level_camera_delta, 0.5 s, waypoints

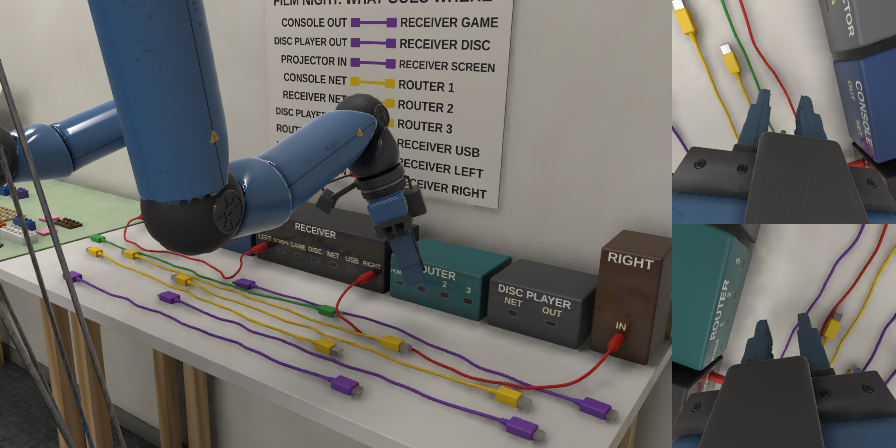R 110 334 879, 35 94 -3, -12 2 -99, 30. L -305 331 1186, -13 94 31, 92 0 40, 30. Base. Camera 426, 0 29 96, 100 0 0

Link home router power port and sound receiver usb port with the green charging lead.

R386517552501551500500 L345511585501448501500 B500500500
